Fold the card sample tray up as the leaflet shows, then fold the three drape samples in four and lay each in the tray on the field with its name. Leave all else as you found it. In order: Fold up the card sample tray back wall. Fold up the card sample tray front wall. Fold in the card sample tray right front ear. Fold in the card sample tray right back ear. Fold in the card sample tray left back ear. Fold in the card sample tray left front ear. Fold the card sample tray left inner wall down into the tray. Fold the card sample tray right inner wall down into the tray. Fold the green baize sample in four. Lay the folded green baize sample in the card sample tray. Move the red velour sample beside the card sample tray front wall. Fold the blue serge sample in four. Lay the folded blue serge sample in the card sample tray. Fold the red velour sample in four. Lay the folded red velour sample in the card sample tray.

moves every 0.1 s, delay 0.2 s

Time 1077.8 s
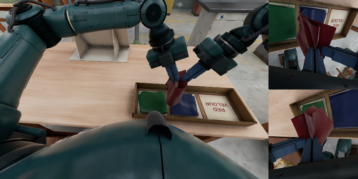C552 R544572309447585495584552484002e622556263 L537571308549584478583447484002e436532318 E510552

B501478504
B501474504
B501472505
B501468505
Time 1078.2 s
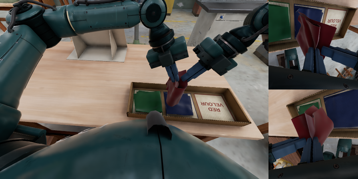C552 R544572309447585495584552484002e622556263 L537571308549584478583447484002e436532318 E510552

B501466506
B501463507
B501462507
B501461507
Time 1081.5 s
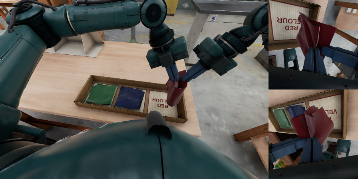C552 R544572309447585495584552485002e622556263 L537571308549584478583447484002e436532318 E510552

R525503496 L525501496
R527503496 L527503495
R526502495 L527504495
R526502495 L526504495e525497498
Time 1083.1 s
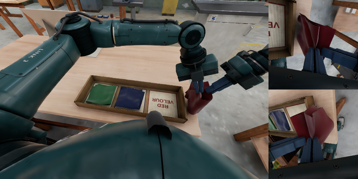C552 R570584304447585495584551484002e632555242 L562583305549585478584448484002e461538317 E510552

R480509503499500496500 L481512503499500497500
R483508503500500497500 L483510503499500497500
R484507504500500497500 L484509503499500497500
R484507504499500497500 L484508503500500497500
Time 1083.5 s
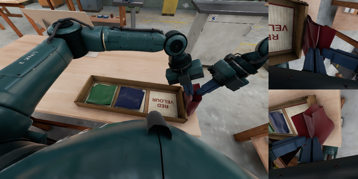C552 R562589305451587494587547483002e629558247 L555588306553582477581444484002e452542319 E510552

R483508504499500497500 L484509502500500497500
R483507504500500497500 L484510503499500497500
R483507503500500497500 L485510503499500497500
R484507503 L485510503499500497500
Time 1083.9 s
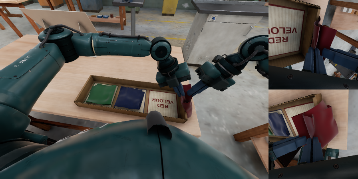C552 R556592307455589494589543483002e626561254 L549592307556579477579440485002e444545319 E510552

R484507503500500498500 L485510503499500497500
R484507503500500498500 L485510503e481507497
R484507503500500498500 L484509503500500498500e482504497
R484508503 L484510503500500498500
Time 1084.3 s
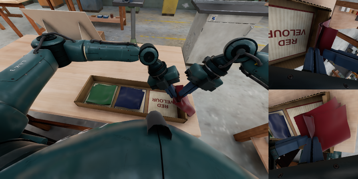C552 R549595308458591494590540483002e622563260 L542596308560576476576436486002e435550318 E510552

R484508502499500499500 L485510503500500498500
R486507502 L486509502499500498500
R488507502 L488509502
R489508502 L489509502500500499500
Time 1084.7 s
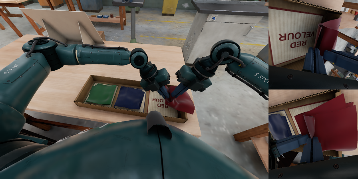C552 R542598309460592493591538483002e618565265 L536600309562575476574434486002e428553316 E510552

R489508502 L489509502
R489508502 L488509503500500499500
R489508502 L489510503
R491506502 L491509502
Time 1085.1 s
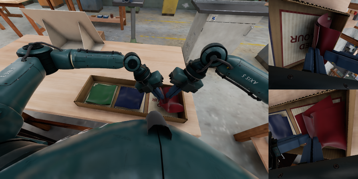C552 R537601310460592493591538482002e615567268 L531604310563574476573433486002e423555315 E510552

R493505502 L493507501
R494505502 L494506501
R494505501 L495506501
R494505501 L495506502
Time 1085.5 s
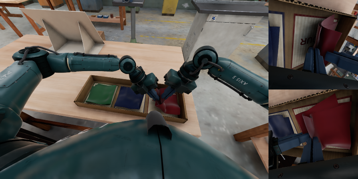C552 R533604311461592493591538482002e613569270 L527608311564573476572432486002e419558313 E510552

R495505501 L495506502
R497503500
R499501500 L499501500
hold
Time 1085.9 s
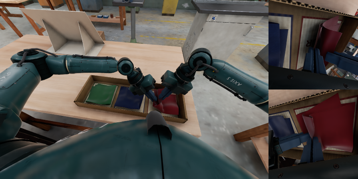C552 R531606311460592493591538482002e611570271 L525610311564573475572432486002e418559312 E510552

hold
hold
L500500500500500500515
L500500500500500500509
hold
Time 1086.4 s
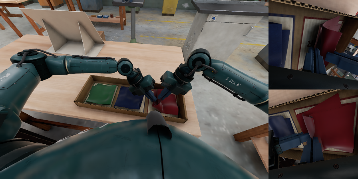C552 R530606311460592493591538482002e611570271 L524610311564573475572432486002e417559312 E510552

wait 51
R499501499 L496496500
R499501498 L493493500500500499500e492495498
R499501498501500499500 L491491501e491492498
L490490502
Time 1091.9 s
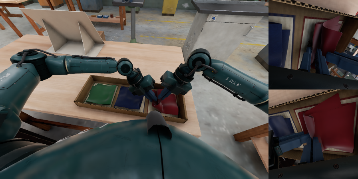C552 R530606311460592493591538482002e611570271 L524610311564573475572432486011e417559312 E510552

R500500500500500500500 L485484503500501501500
L480478504500501502500
L477474505500500502500
L474475504500500503500
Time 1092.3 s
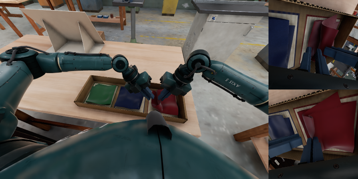C552 R530606311461592494591537483002e611570271 L519605312564573475572432486011e412556310 E510552

R500500500500500498500 L466477505501500507500
R500501500499500496500 L457480507502500511500e479477489
R499501500499500495500 L453482508502500512500e478476487
R499501500499500495500 L453483508502500513500
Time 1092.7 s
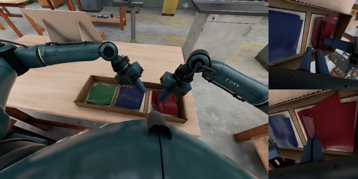C552 R530606311462592493591537483002e611570271 L508595314560577476576436485011e404549307 E510552

R499500500499500495500 L453483509502500513500
R499500501499500494500 L453483509502501513500
R498501501499500490500 L454487509502501514500
R497501501498500485500 L453491510503500516500
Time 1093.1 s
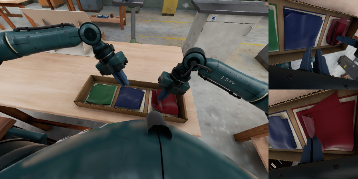C552 R530607311468594492594530482002e608569274 L488587317545587479586451484011e395541301 E510552

R496501501497500483500 L453495510503500516500e489490489
R496502501497500483500 L453497510502500515500e490490489
R497502501497500483500e475482523 L452497510503500515500e491491489
R497502501497500482500e475475523 L455497508503500515500
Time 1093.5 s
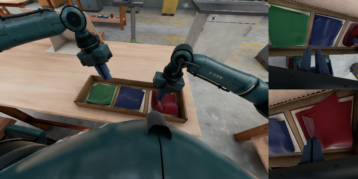C552 R529607311486598489598512481002e601566282 L469583321526595482594470482011e389537296 E510552

R496501501497500483500e473475521 L470497506502500511500
R496502500497500483500e470478519 L485499503501500507500
R496503501496500483500e469478517 L493500502501500505500
R497503501497500483500e467480515 L494500502501500505500
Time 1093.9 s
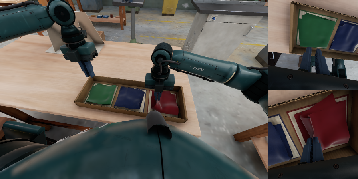C552 R528608311511598485597486481002e590558291 L452581324508599486598489482011e386534291 E510552

R496503501497500483500e465480513 L494500502500500504500
R496503500497500483500e465484510 L495500501500500504500
R496503500497500483500e463486508 L497500500
R497503500497500483500e462489506
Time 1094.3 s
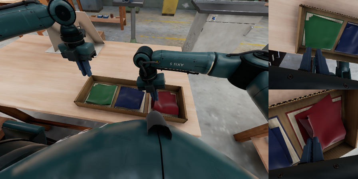C552 R526609312535592480591462482002e576549297 L449581325501599486598496482011e386533292 E510552

R498503500497500483500e461490504
R498502500497500485500e464491502
R499501501498500491500
L500500500
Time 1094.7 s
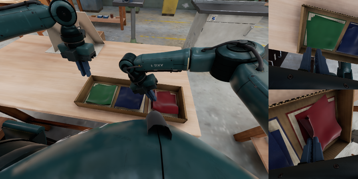C552 R525610312556579476578440485002e560544300 L448581325499599486598498481011e387533292 E510552

hold
R500500500
hold
hold
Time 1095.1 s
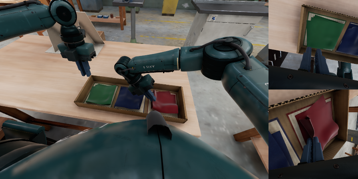C552 R525610312562574475573433486002e555543300 L448581325499599487598498481011e386533292 E510552

hold
R500500500500500499515
R500500500500500499509
hold
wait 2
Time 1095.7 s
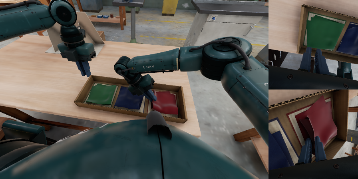C552 R525610312563574475573433486011e555543300 L448582325499599487598498482011e387533292 E510552

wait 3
R497496501
R494492502500500501500e494490500 Le500501500
R492491503e492486499
R492490503501499501500e492485499
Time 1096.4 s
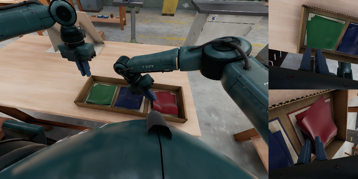C552 R524609312563574475573433486011e554543300 L448581325499599487598498482011e386533292 E510552

R492488503503498505500e499480499
R493487503505498509500e506475499
R494487503505498511500e514477498
R495486503505498512500
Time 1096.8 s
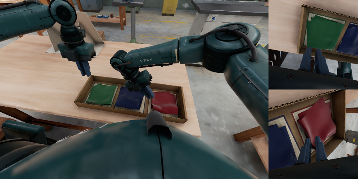C552 R521605313559578478576437485011e552536299 L448581325499599487598498482011e387533292 E510552

R499486501505498513500
R504486500506498515500
R506487499506499517500
R507486499506499517500
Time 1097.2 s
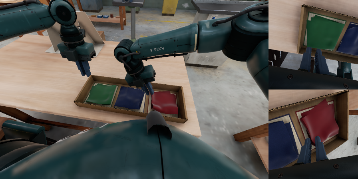C552 R520599314545588486587453483011e560527299 L448581325499599486598498482011e387533292 E510552

R507486498506499517500
R506486498506499515500
R503491498504499510500
hold
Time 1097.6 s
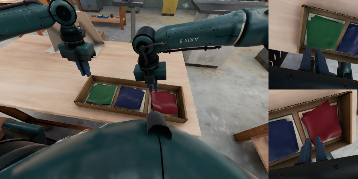C552 R522593314522598496596478482011e577523295 L448581325499599487598498482011e387533292 E510552

R500500500
hold
hold
hold
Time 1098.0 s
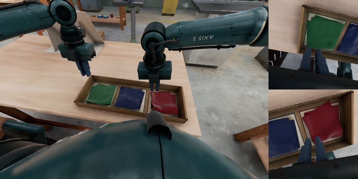C552 R523592313516599498597484482011e584522293 L448581325499599486598498482011e387533292 E510552

R506506494500501503533
R512512487501501506500
R516514483501500507500
R515513483501500507500
R514512483501500508500
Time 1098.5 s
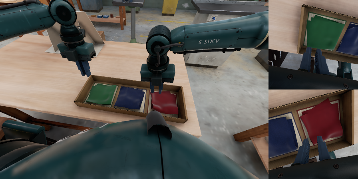C552 R525594311512599498597488481024e588523291 L448581325499599486598498481011e387533292 E510552

R514513484501500508500
R511514487
R507515490
R505515492
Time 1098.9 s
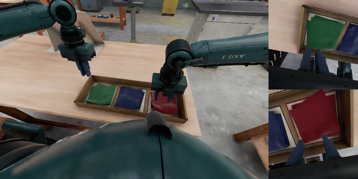C552 R531600304501600500598499481044e601528285 L448581325499599487598498482011e387533292 E510552

R505514493
R504513496
R502511498
R501510500
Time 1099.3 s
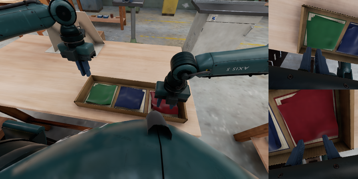C552 R534606300500600500598500481044e604531284 L448581325499599487598498482011e387533292 E510552

R500510500
R500511500
R500510500
R500506500
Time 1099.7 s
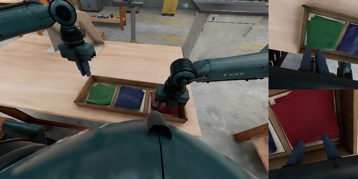C552 R534610300500600500598500481044e604534284 L448581325499599487598498482011e387533292 E510552

hold
hold
hold
hold
hold
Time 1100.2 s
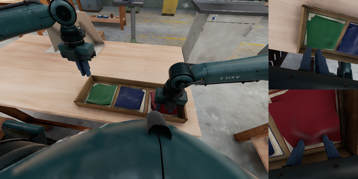C552 R534613300500600500598500481044e604535284 L448581325499599487598498482011e387533292 E510552

R500501500
hold
hold
R500501500
hold
R500502500
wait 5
R500500500500500500540
R500499500500500500540
R499499500500500501540
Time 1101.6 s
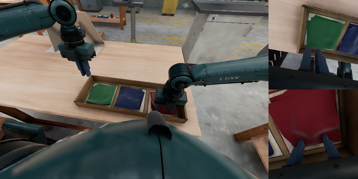C552 R534614300500600500598500481044e604535285 L448581325499599487598498482011e387533292 E510552

R499499500500500501540
R499500499500500500532
hold
hold
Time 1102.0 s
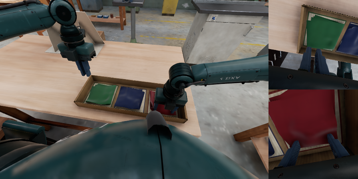C552 R534613300499600500598501481071e604535284 L448581325499599487598498482011e387533292 E510552

R500500499
hold
hold
hold
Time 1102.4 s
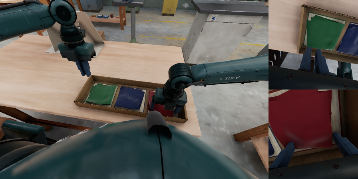C552 R534613299500600500598500481094e604535285 L448581325499599487598498482011e387533292 E510552

R500498500500500496500
R499497500499500491500
R499496500498501488500
R500496500498501488500
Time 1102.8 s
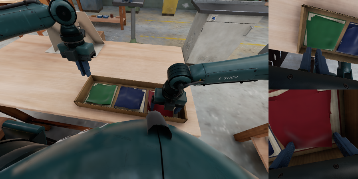C552 R534613299503600500598497481094e603535285 L448581325499599487598498482011e386533292 E510552

hold
hold
R500500500500500499500
hold
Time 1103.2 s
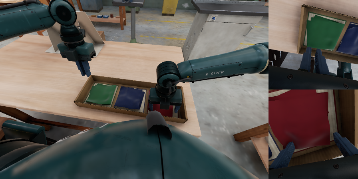C552 R534612299516599498597484481094e595533290 L448581325499599487598498482011e387533292 E510552

hold
hold
R500501500
hold
hold
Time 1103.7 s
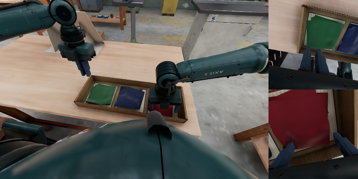C552 R534612299517599498597483481094e594532290 L448581325499599487598498482011e387533292 E510552

R501501500
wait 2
R502501500
R503501500
R504501499
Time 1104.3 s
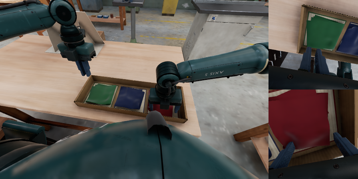C552 R534612299517599498597483481094e594533290 L448581325499599487598498482011e387533292 E510552

R505501499
R505500500
R505500500
R505501500
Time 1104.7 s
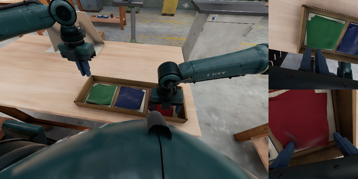C552 R535612299516599498597484481094e596533289 L448581325499599487598498482011e387533292 E510552

R504501500
R503500500
hold
hold
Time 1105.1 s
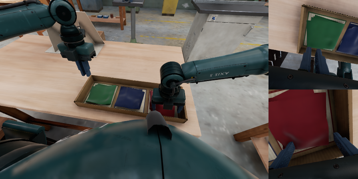C552 R537612299516599498597484481094e597533289 L448581325499599487598498482011e387533292 E510552

hold
R500495500
R501490500499499500500
R501487500
R501488500
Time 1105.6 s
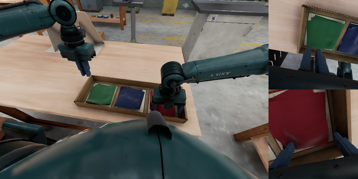C552 R538611299517599498597483481094e598532288 L448581325499599487598498482011e387533292 E510552

R500487500
R499486500
R497486500
R497488499
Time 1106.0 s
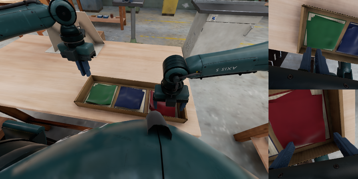C552 R538606299517599497597483482094e599529287 L448581325499599487598498482011e387533292 E510552

R498492499
hold
hold
hold
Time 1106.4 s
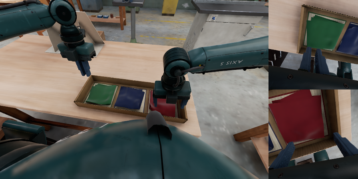C552 R537601299517599497597483482094e598527287 L448581325499599487598498482011e387533292 E510552

R497503501499500500500
R494507502
R492509502
R492508502
R494508502
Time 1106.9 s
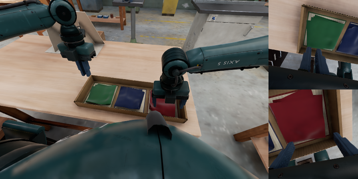C552 R536602299517599496597483482094e597528288 L448581325499599487598498482011e387533292 E510552

R497508501
R499508500
R498507500
R498507500
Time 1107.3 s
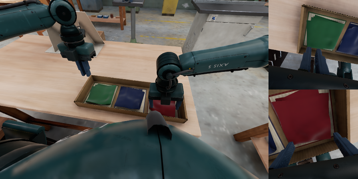C552 R533606300517599496597483482094e594530290 L448581325499599487598498482011e387533292 E510552

R498507500
R499507499
R499506499
R498506500
